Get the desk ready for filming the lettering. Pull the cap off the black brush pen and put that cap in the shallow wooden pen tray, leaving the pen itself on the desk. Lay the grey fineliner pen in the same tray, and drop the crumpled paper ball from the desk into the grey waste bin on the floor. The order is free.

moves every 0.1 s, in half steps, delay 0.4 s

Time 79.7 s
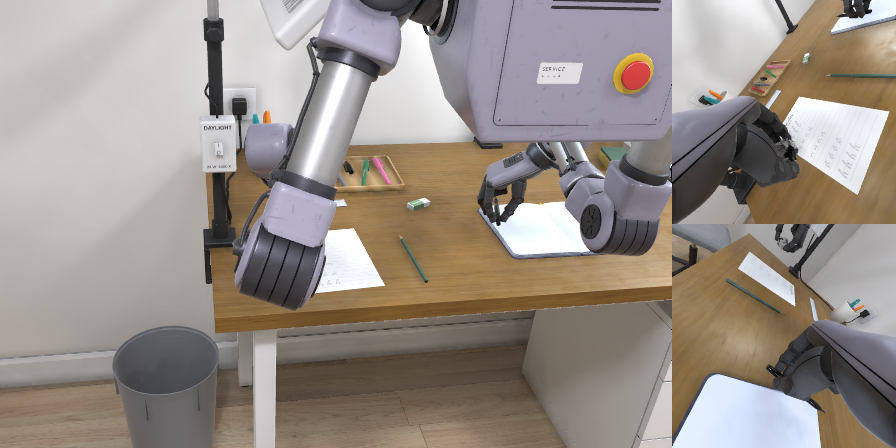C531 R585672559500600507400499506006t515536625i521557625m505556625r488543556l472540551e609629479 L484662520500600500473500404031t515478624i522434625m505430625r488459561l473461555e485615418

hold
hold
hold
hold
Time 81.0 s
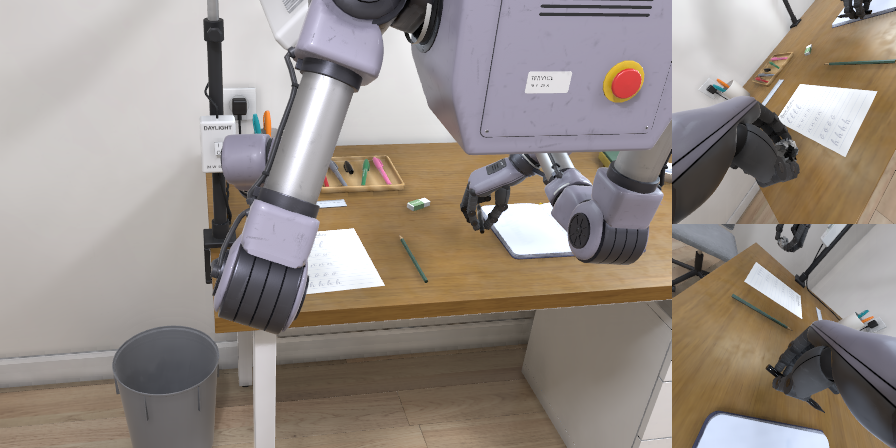C531 R579673556500600507400499504006t515536625i521557625m505556625r488543556l472540551e605629475 L480662514500600500475500403031t515478624i522434625m505430625r488459561l473461555e482615411

R500518500
R500516500498500499500
R500516500
R499514502
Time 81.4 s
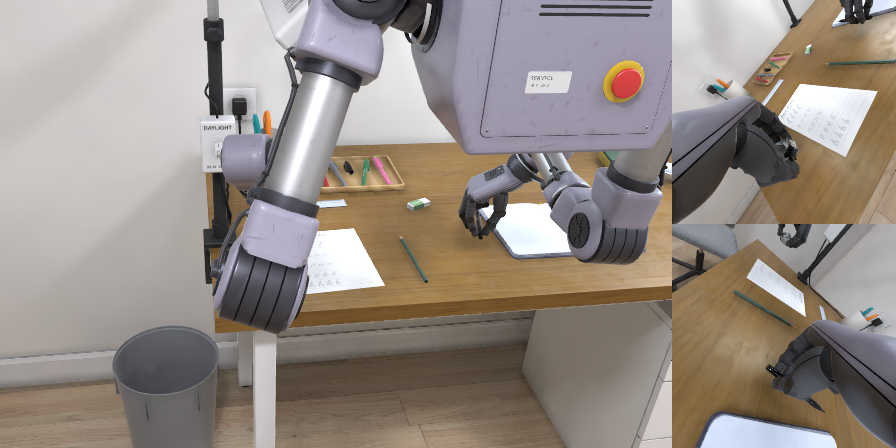C531 R579677556500600506400500504006t515536625i521557625m505556625r488543556l472540551e605629476 L480662514499600500475500403031t515478624i522434625m505430625r488459561l473461555e482615411

R502508501
R500504500
hold
hold
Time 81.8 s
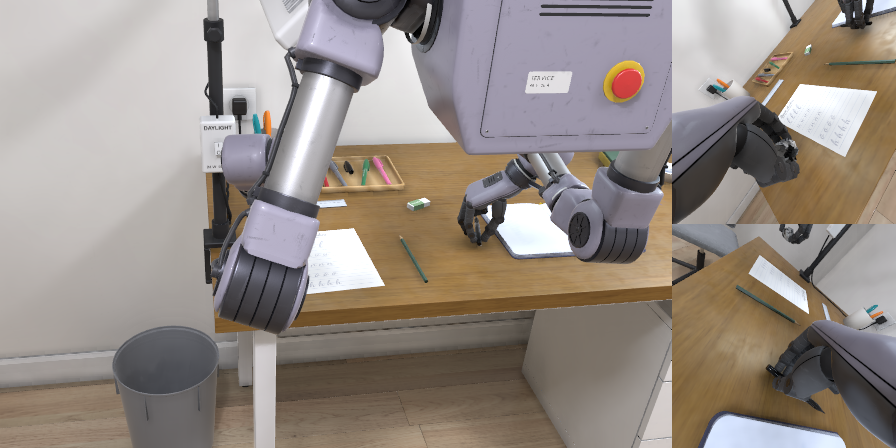C531 R579681556500600505400500504006t515536625i521557625m505556625r488543556l472540551e606629476 L480662514499600500475500403031t515478624i522434625m505430625r488459561l473461555e482615411

hold
R500502500
Rt500507498i500497499m500497498
Rt500502500i500499500m500499500
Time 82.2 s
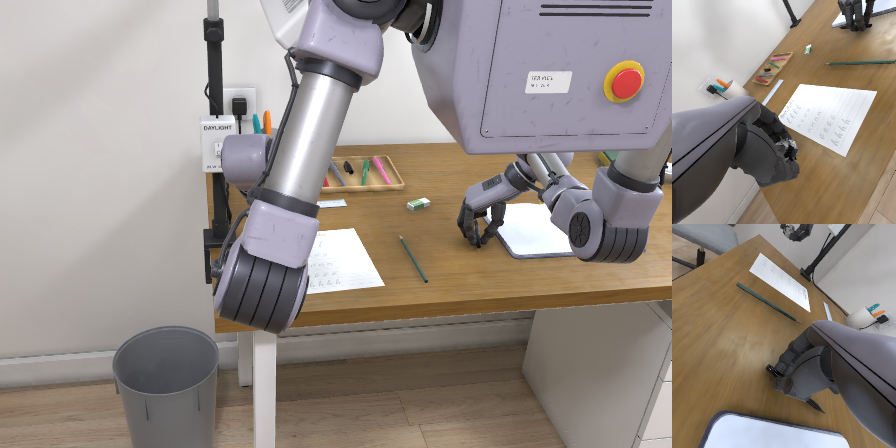C531 R579682556500600505400500504006t515536625i521557625m505556625r488543556l472540551e606629476 L480662514500600500475500403031t515478624i522434625m505430625r488459561l473461555e482615411

Rt500499500i500501500m500501500
hold
Rt500499500i500501500m500501500
Rt500498500i500502500
Rt500496500i500504500m500503500
Rt500494500i501506500m500504500
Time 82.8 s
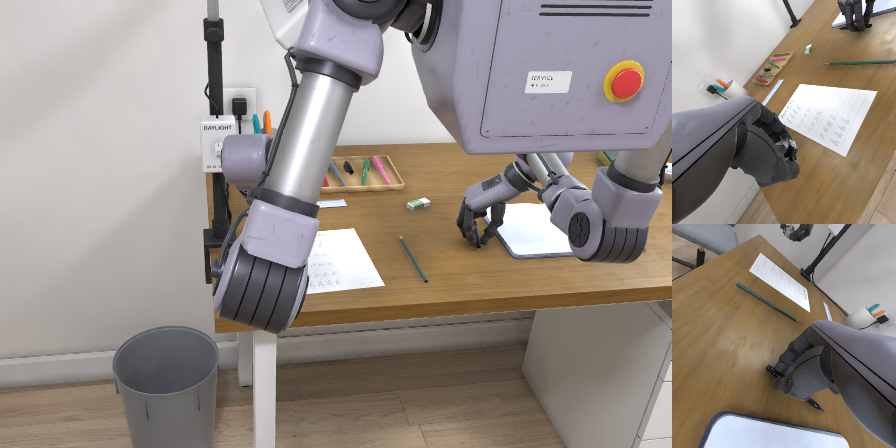C531 R579682556500600505400500504007t515535625i521557625m505557626r488543556l472540551e606629476 L480662514499600500475500403031t515478624i522434625m505430625r488459561l473461555e482615411

Rt500494500i501506500
Rt500494500
Ri500503500
hold
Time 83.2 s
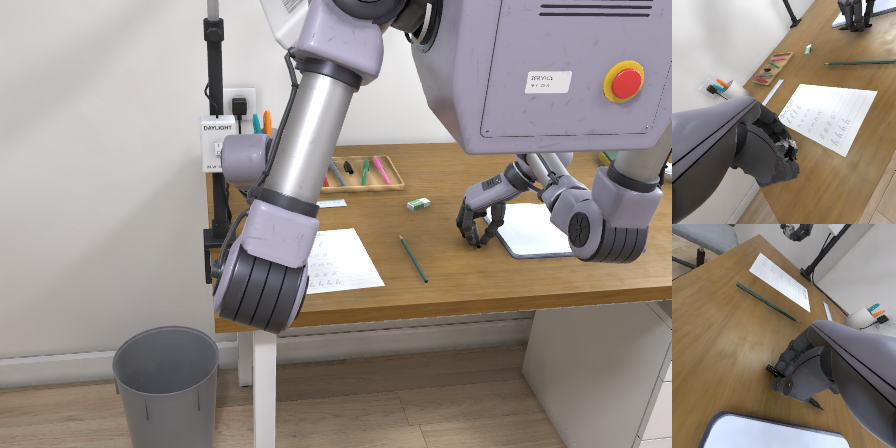C531 R579682556500600505400500504011t515533624i522559625m505559626r488543556l472540551e606629476 L480662514499600500475500403031t515478624i522434625m505430625r488459561l473461555e482615411

Rt500501500r500497510l501497509
Rt500503500m500500499
Rt501507499i500498500m500498499r500499506l500499506
Rt501509498i500497499m500497498r500501498l500501498
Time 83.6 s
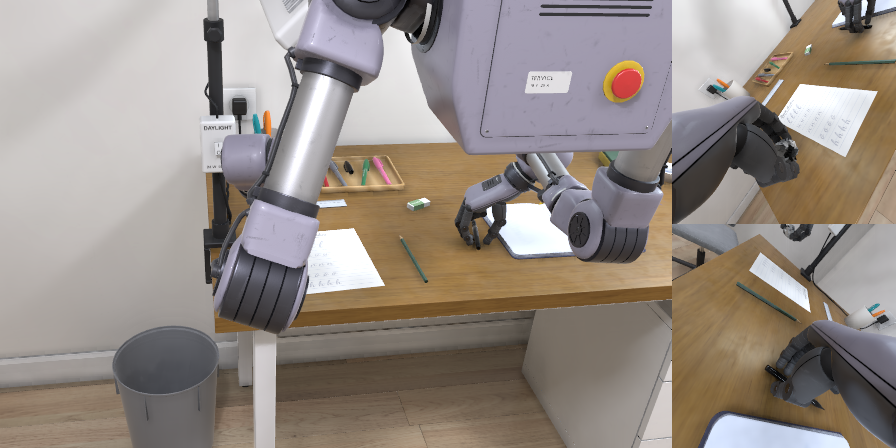C531 R579682556500600505400500504020t515528624i522564625m505562626r488543556l472540551e606629476 L480662514500600500475500403031t515478624i522434625m505430625r488459561l473461555e482615411

Rr500500497l500500497
Rt500504499i500498500r500500498l500500498
R500496500t499500500m500501500r500500501l500500501
R500490500t499495501i500502501m500504501r500500503l500500502
